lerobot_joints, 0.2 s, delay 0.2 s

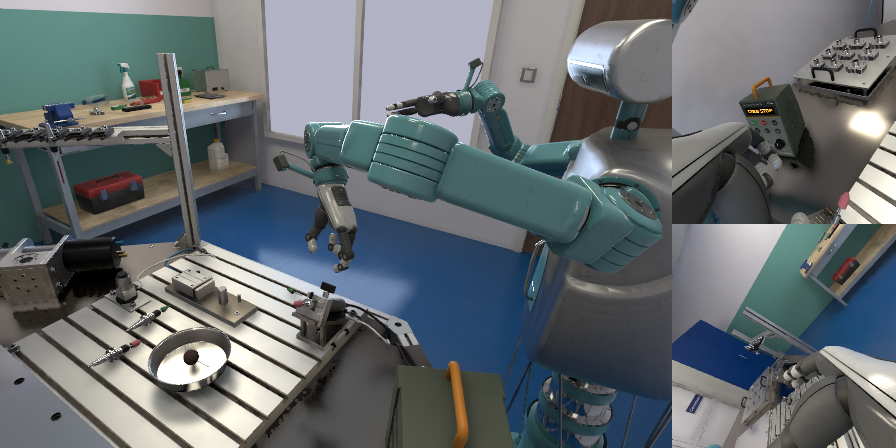R joints 67 39 -29 126 -122 60 -50, 504 -59 1269, 15 99 5, 94 -13 -32, 96, tips 15 -12 123, 21 106 124, 4 106 125. L joints 125 38 -121 84 -69 114 25, 474 348 1052, 16 22 -96, 94 -32 8, 37, tips 15 -11 114, 15 -83 115, 6 -43 74. Torso joints 288. Camera 121 870 1432, 48 -76 -44, -84 -54 2
{"right_j1.pos": 66.9, "right_j2.pos": 38.6, "right_j3.pos": -29.5, "right_j4.pos": 125.9, "right_j5.pos": -121.7, "right_j6.pos": 60.1, "right_j7.pos": -50.3, "right_grip.pos": 100, "right_thumb_x.pos": 15.0, "right_thumb_y.pos": -12.0, "right_thumb_z.pos": 123.1, "right_index_x.pos": 21.2, "right_index_y.pos": 105.6, "right_index_z.pos": 124.3, "right_middle_x.pos": 4.0, "right_middle_y.pos": 106.3, "right_middle_z.pos": 125.3, "left_j1.pos": 124.7, "left_j2.pos": 37.9, "left_j3.pos": -121.2, "left_j4.pos": 84.1, "left_j5.pos": -69.0, "left_j6.pos": 114.1, "left_j7.pos": 24.9, "left_grip.pos": 39, "left_thumb_x.pos": 15.3, "left_thumb_y.pos": -10.6, "left_thumb_z.pos": 113.6, "left_index_x.pos": 15.0, "left_index_y.pos": -82.9, "left_index_z.pos": 114.8, "left_middle_x.pos": 6.3, "left_middle_y.pos": -43.2, "left_middle_z.pos": 74.0, "t1.pos": 288.1}

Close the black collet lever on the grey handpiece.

{"done": true}
